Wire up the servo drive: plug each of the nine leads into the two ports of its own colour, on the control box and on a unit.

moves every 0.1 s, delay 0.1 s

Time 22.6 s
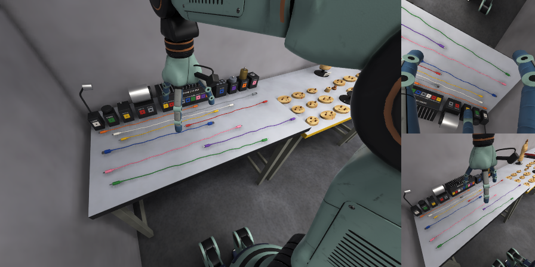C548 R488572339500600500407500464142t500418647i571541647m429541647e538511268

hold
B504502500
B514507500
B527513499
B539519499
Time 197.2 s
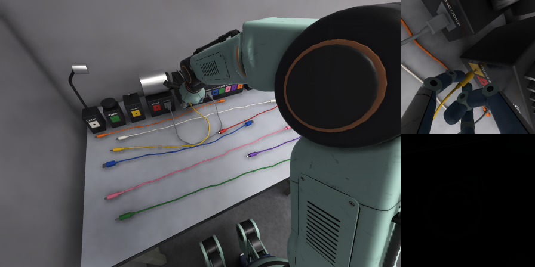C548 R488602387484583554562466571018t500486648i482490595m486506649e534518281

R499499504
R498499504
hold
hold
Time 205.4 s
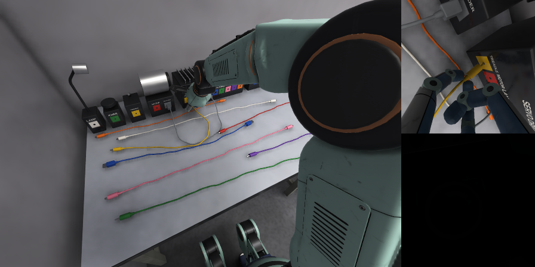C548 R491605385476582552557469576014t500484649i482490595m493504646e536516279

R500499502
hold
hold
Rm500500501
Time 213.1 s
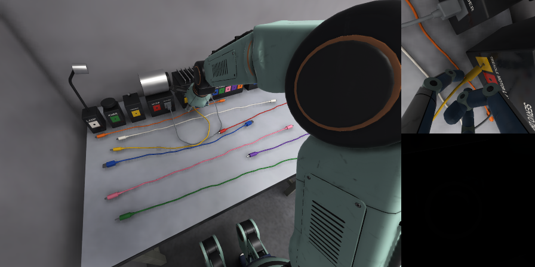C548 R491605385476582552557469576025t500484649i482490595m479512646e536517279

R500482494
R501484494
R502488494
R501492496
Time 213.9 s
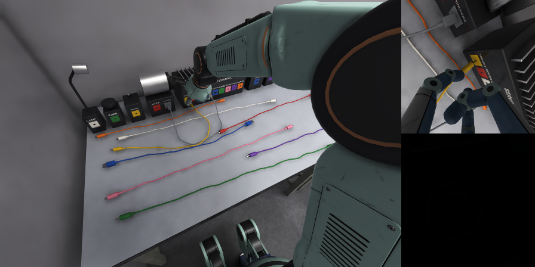C548 R492595382476582552557468576025t500484649i482490595m479512646e538514274

hold
Rt500485500i503502512
Ri507504516
Rt500509496i508504517
Rt500519494i510505516
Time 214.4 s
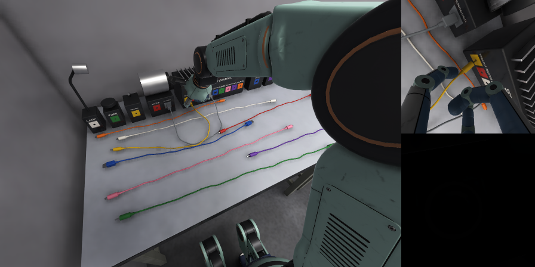C548 R492595381476582552557468576030t500472649i486492607m479512646e538514274

Rt500519493i511506515
Rt500509495i512507515
Rt500504497i513508514
Ri515509512
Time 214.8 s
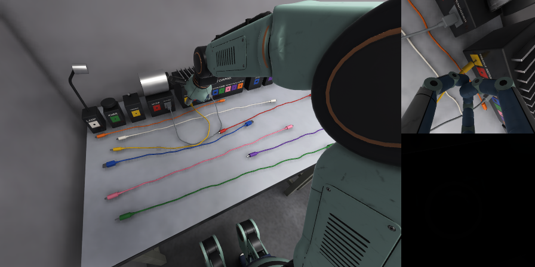C548 R492595381476582552557468576006t500494641i498499625m479512646e538514274

Ri513507510
Rt500501499i511506509
Rt500501499i508504508
Rt500499501i506503506
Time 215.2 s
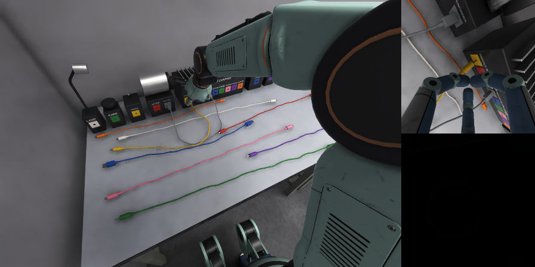C548 R492595381476582552557468576013t500495641i511507636m479512646e538514274

Rt500497503i505503506
R500500501500499499500t500496504i505503505
R500500501500497499500t500495504i505503505
R500500501499493498500i505503504
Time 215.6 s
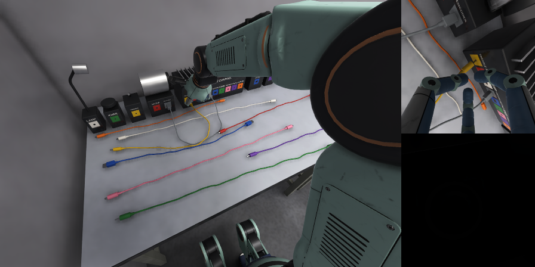C548 R492595382476582552556468577020t500491645i517510643m479512646e538514274

R501500501498490496500
R501500502498488494500
R501500503498486494500
R500500503497485494500
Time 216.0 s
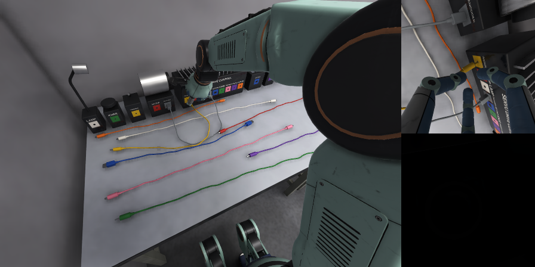C548 R492595382474585546541467585025t500488646i521512646m479512646e538515276

R500500503497485493500
R501500504497485493500
R501500504497485493500
R500501504497485493500
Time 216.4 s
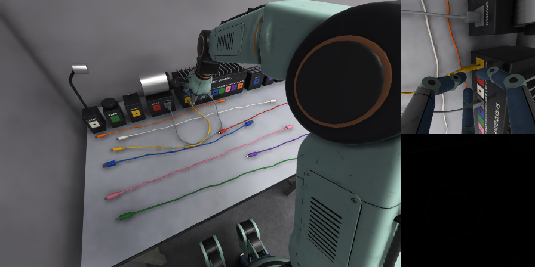C548 R492595383474590536517468593025t500488646i521512646m479512646e537517281

R499501503498485493500
R499502503500485493500
R498502503502486493500
R498503503502486492500
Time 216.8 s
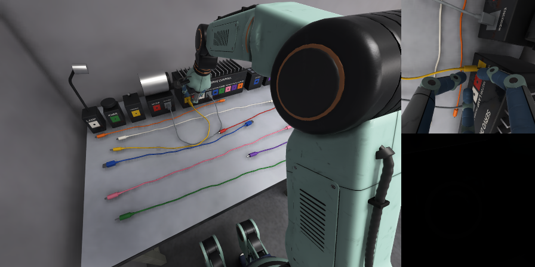C548 R492596385476593528491469595025t500488646i521512646m479512646e535520286

R498503503502486492500
R499503503503485492500
R499503502503486493500
R499503502502489494500
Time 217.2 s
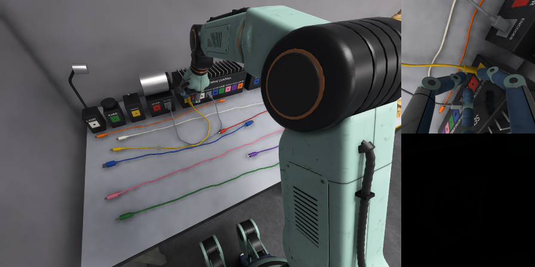C548 R491597386482594527467468589025t500488646i521512646m479512646e533522288

R498502502501492495500
R499501501501494496500
R500501500501496498500
hold
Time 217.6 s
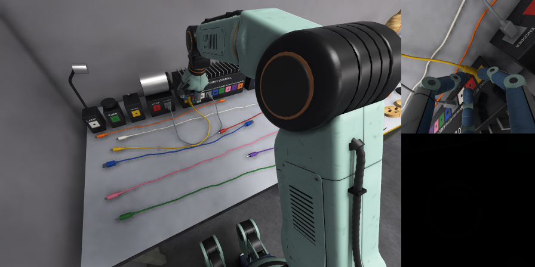C548 R491598386485595527454469583025t500488646i521512646m479512646e532523290

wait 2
Rt500494500
hold
Rt500496500
hold
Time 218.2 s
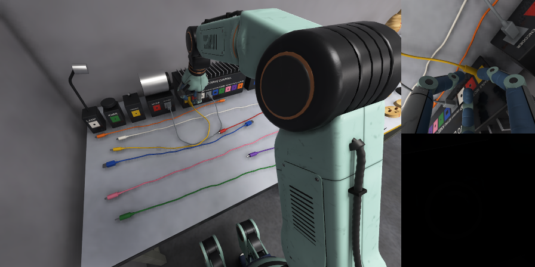C548 R491598386485595527454469583028t500484646i521512646m479512646e532523290

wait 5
Rt500504500i489494499
Ri482489490
Rt500503500i482489490
Ri483490488
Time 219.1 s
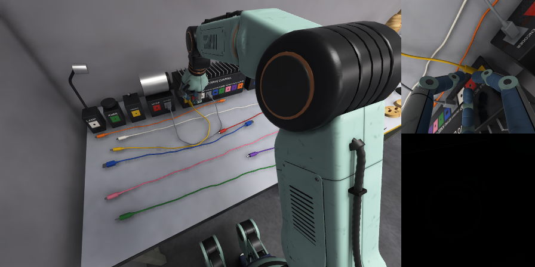C548 R491598386485595527454469583017t500486646i509505642m479512646e532523290

Ri484491486
Ri485492485
Ri486492484
Ri489494484
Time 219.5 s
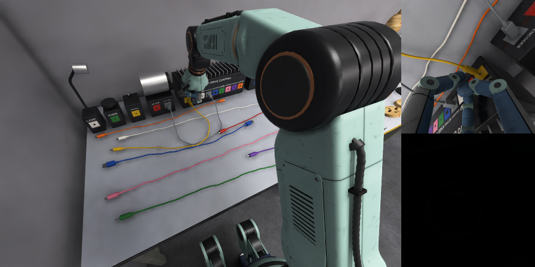C548 R491598386485595527454469583017t500487646i490495625m479512646e532523290

Ri492496486
Ri496498489
Ri498499491
Rt500502499i500499492
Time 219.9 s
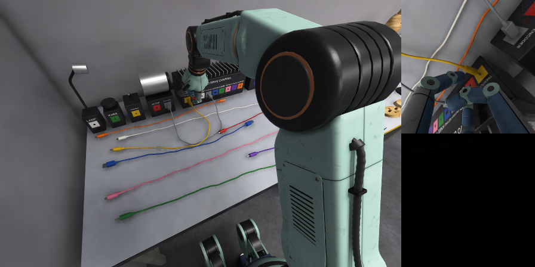C548 R491598386485595527454469583024t500487646i481490609m479512646e532523290

Rt500503498i500500492
Rt500503497i501500492
Rt500503497i501501492
hold
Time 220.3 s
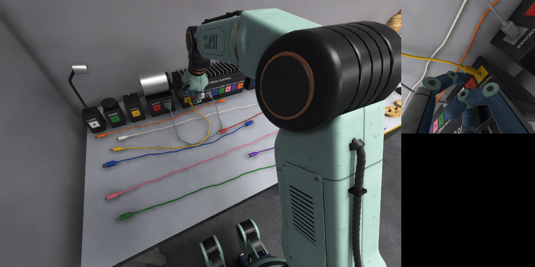C548 R491598386485595527454469583022t500490644i482489599m479512646e532523290

Rt500502498
hold
hold
Rt500501499
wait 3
Rt500508498
hold
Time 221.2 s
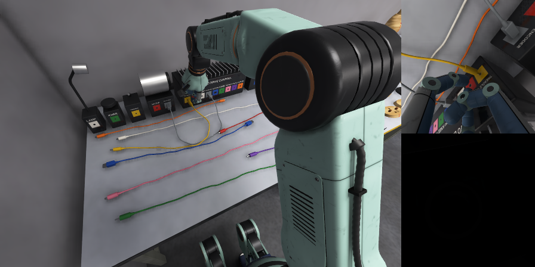C548 R491598386485595527454469583019t500493641i482490595m479512646e532523290

Rt500506499
hold
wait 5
Ri503501512
Ri507504516
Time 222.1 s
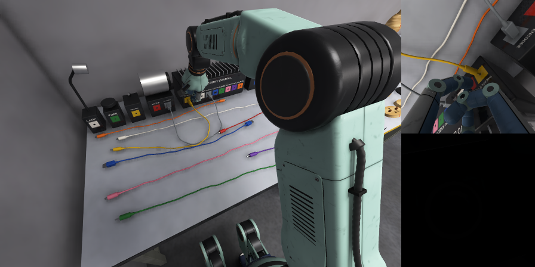C548 R491598386485595527454469583015t500500639i482490595m479512646e532523290

Ri508504517
Ri510506516
Ri511506515
Ri512507515
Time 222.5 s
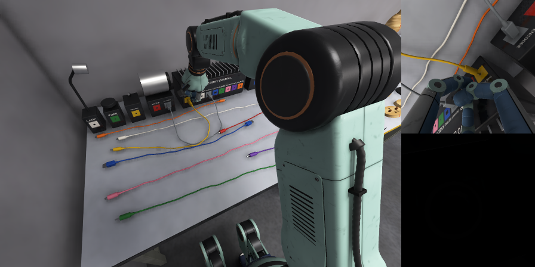C548 R491598386485595527454469583008t500500639i491495616m479512646e532523290

Ri513508514
Ri514508513
Ri514508512
hold
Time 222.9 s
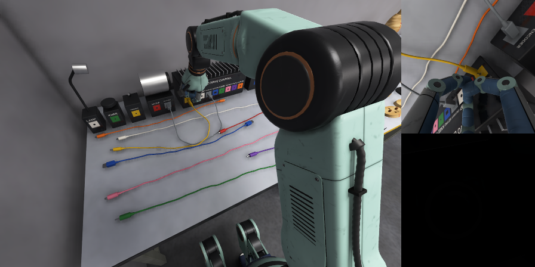C548 R491598386485595527454469583003t500498641i500501626m479512646e532523290

Ri512505510
hold
Rt500503498
Rt500503498i511505509
Rt500502499
Rt500502499i511504509
Rt500502500i509503508
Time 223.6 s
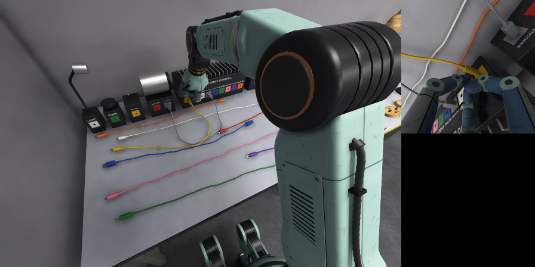C548 R491598386485595527454469583008t500496643i504504631m479512646e532523290

Rt500499501i506503506
R500499500t500498502i505503506
R501497497i505503505
R502495493i505503505
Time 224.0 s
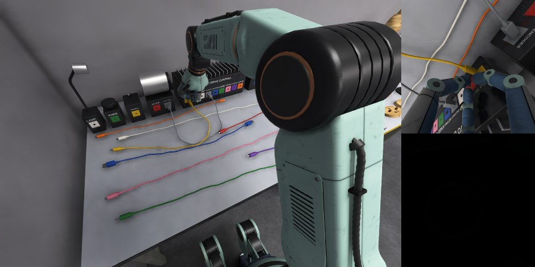C548 R491598386485595527454469583014t500496644i515509641m479512646e532523290

R504490488i505503504
R505487483
R507486480
R507488482499500499500
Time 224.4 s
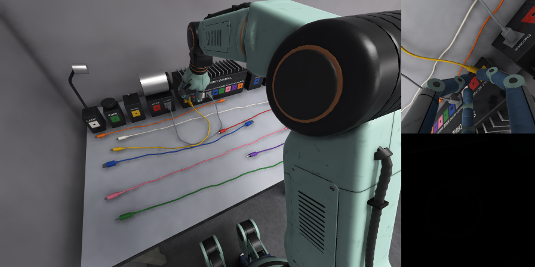C548 R492594381485595528454468583019t500496645i520512646m479512646e534520284

R505492487
R502495492
hold
hold
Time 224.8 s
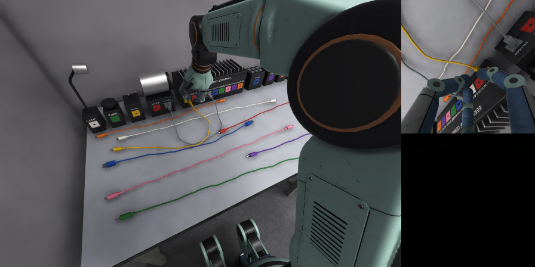C548 R495590375485595527453469583020t500496645i521512646m479512646e536516279

hold
R500500500t500499500
Rt500489505i507504503m493504503
Rt500464509i523513505m477513505
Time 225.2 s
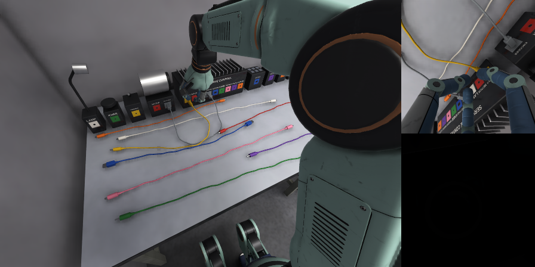C548 R495590375485595527453470583020t500496645i521512646m479512646e536516279

Rt500447507i539522503m461523503
Rt500441499i542524497m459524497
Rt500456493m471517495
Rt500474493
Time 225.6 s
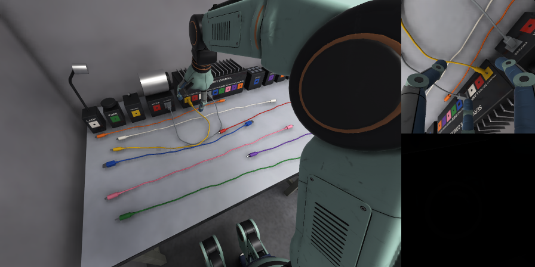C548 R495590375485595527453470583108t500443653i556532651m444533651e536516279

Rm494503498
hold
hold
Rt500506500i496497500m504498500
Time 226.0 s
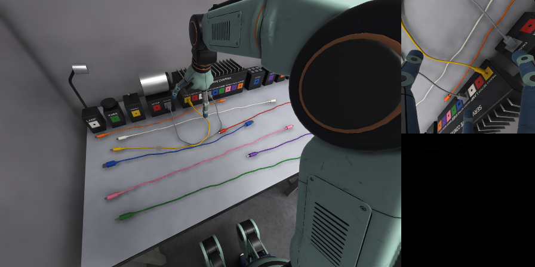C548 R495590375485595527453470583142t500418647i570540647m430541647e536516279

Rt500507500
Ri496498500
Rt500504500i496498500m503498499
Rt500503500i496498500m503498499
Rt500503500i496498500m503498500
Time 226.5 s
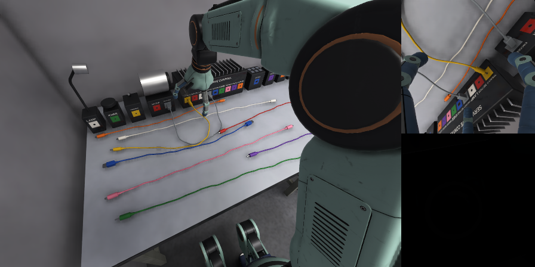C548 R495590375485595527453470583133t500426647i564537647m435538647e536516279

Rt500503500i496498500m504498500
Rt500503500i496498500m504497500
Rt500503500i496498500m504498500
Rt500503500i496498500m504498500
Rt500503500i496498500m504498500
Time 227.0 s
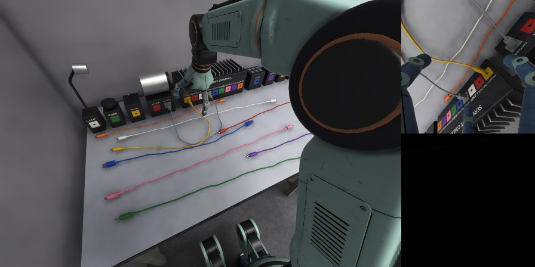C548 R495590375485595527453470583122t500430647i559534647m440534647e536516279

Rt500503500i496498500m504498500
Rt500503500i496498500m504497500
Rt500503500i496498500m504497500
Rt500503500i496498500m504497500
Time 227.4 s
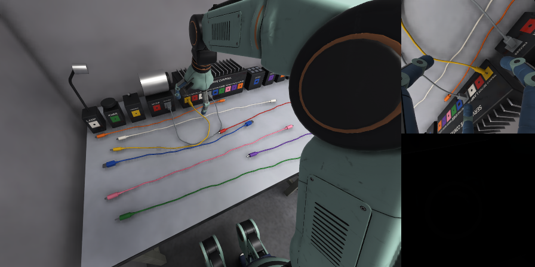C548 R495590375485595527453470583112t500434647i554531647m445532647e536516279

Rt500504500i496497500m504498500
Rt500504500i496497500m505498500
Rt500504500i496497500m505498500
Rt500504500i496498500m505498500
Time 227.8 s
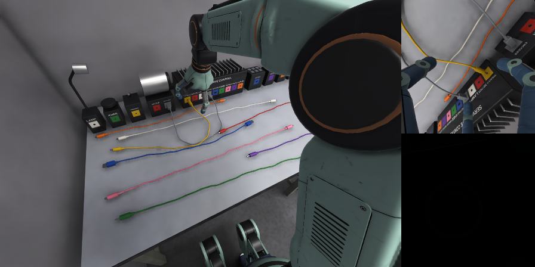C548 R495590375485595527453470583102t500438647i549529647m450529647e536516279

Rt500504500i496498500m504497500
Rt500504500i496498500m504497500
Rt500504500i496498500m504497500
Rt500504500i496498500m504497500
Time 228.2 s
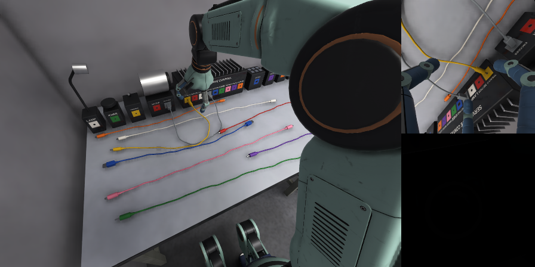C548 R495590375485595527453470583092t500443647i545526647m455526647e536516279

Rt500504500i496498500m504498500
Rt500504500i496497500m504498500
Rt500505500i496497499m505498499
Rt500505500i496497498m504498498
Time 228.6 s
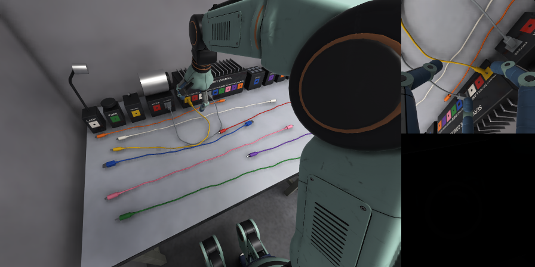C548 R495590375485595527453470583081t500448647i541524647m459523647e536516279

Rt500505500i496498496m504498497
Rt500505500i495498494m505497494
Rt500505498i496498494m504497494
Rt500505496i496498494m504498494
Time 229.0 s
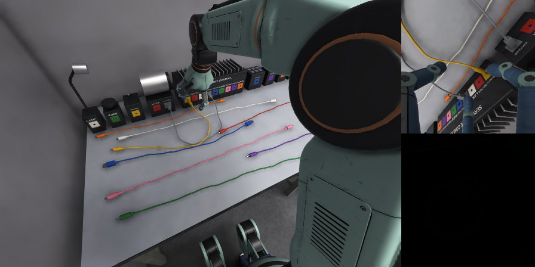C548 R495590375485595527453470583068t500454647i535520643m465520643e536516279

Rt500505494i496498494m504498494
Rt500505494i496498494m504498494
Rt500505495i496497496m504498496
Rt500504495i496497498m504498498
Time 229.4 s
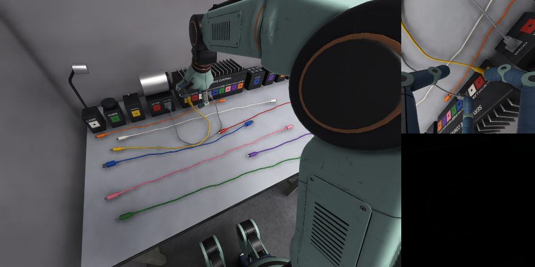C548 R495590375485595527453470583055t500461641i529517635m471517635e536516279

Rt500503495i496497499m504498499
Rt500503495i495497499m503498499
Rt500503497i495497500m505497500
Rt500504498i495498500
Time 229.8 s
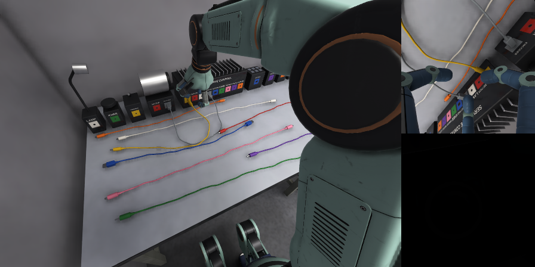C548 R495590375485595527453470583045t500466634i525514633m475515633e536516279

Rt500504499i496498500m504497500
Rt500504500i495498500m505497500
Ri496497500m505497500
Rt500506500i496497500m505497500
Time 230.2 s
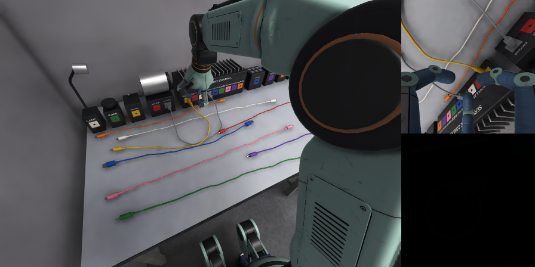C548 R495590375485595527453470583034t500471632i519511633m480512633e536516279

Ri496497500m505497500
Rt500505500i495498500m505497500
Rt500505500i495498500m505497500
Rt500505500i495498500m505497500
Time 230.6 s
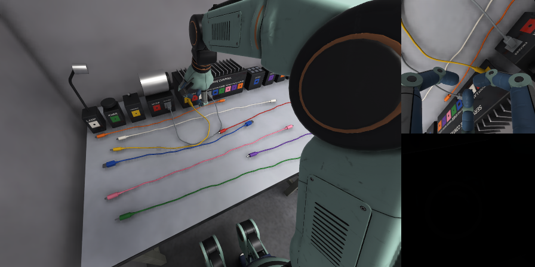C548 R495590375485595527453470583022t500477633i514508633m486508633e536516279

Rt500505500i496497500m505497500
Rt500505500i496497500m505497500
Rt500505500i495497500m505497500
Rt500505500i495497500m505497500
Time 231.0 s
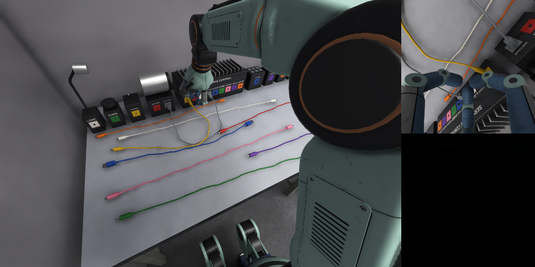C548 R495590375485595527453470583009t500483633i509505633m492505633e536516279

Rt500505500i496498499m504498499
Rt500505500
Rt500505500
Rt500505500
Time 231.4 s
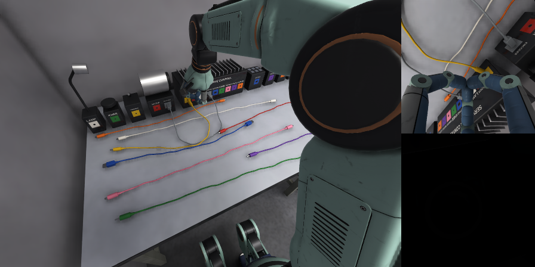C548 R495590375485595527453470583001t500489633i507503634m494503634e536516279

Rt500505500i495498503m504498503
Rt500504499i509506507m490507508
Ri510506508m488507508
Ri512507507m487508507
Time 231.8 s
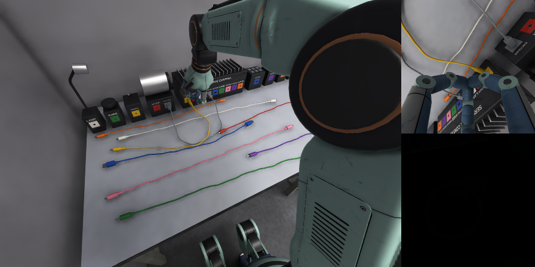C548 R495590375485595527453470583001t500492634i508504638m493504639e536516279

Ri509505506m491505506
Rm495503503
hold
hold
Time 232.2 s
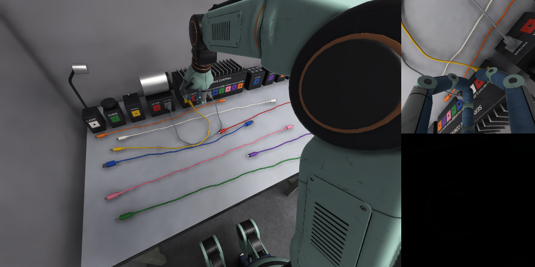C548 R495590375485595527453470583019t500495633i520512646m479512646e536516279

hold
hold
hold
R499502503501500501500
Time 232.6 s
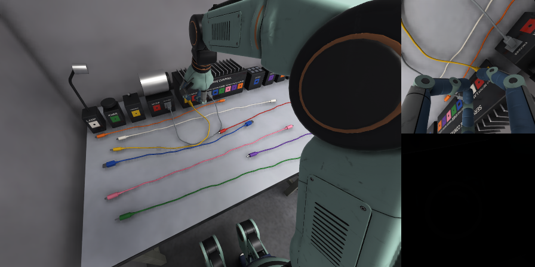C548 R495590375485595527453470583020t500495632i521512646m479512646e536516279

R498505506503500502500
R495511512505500503500
R493515517506500503500
R492516519507500504500
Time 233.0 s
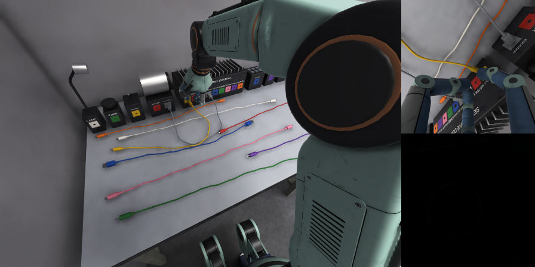C548 R493593379482593532455464581020t500495632i521512646m479513646e536517280

R492515518507500504500
R495510513505500503500
R497506507503500502500
R499503503
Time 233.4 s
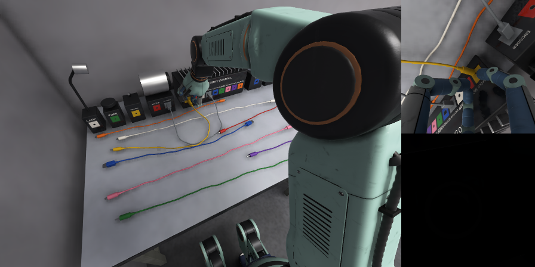C548 R490599386478590539456455578020t500495632i521512646m479513646e535519283

hold
hold
hold
R501501499501500500500
R501503499502500501500
